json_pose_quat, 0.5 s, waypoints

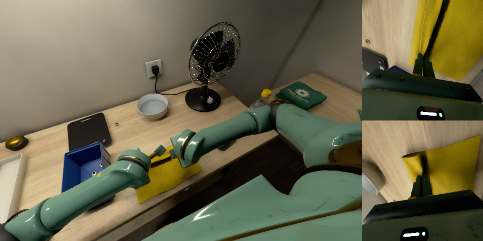R 362 -135 38, 43 0 -90, -90 0 -43, 4. L 364 20 43, 42 0 -91, -91 0 -42, 4. Base. Head -25 50. Camera 115 -33 555, 58 -27 -77, -42 -91 0
{"right": {"position": [0.362, -0.135, 0.038], "rotation": [0.157, -0.691, 0.688, -0.155], "gripper": 0.004}, "left": {"position": [0.364, 0.020, 0.043], "rotation": [0.153, -0.691, 0.690, -0.153], "gripper": 0.004}, "base": [0.000, 0.000, 0.000], "head": [-0.437, 0.871]}

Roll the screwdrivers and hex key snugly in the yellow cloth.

{"right": {"position": [0.358, -0.136, 0.037], "rotation": [0.152, -0.689, 0.691, -0.157], "gripper": 0.017}, "left": {"position": [0.360, 0.018, 0.041], "gripper": 0.016}}
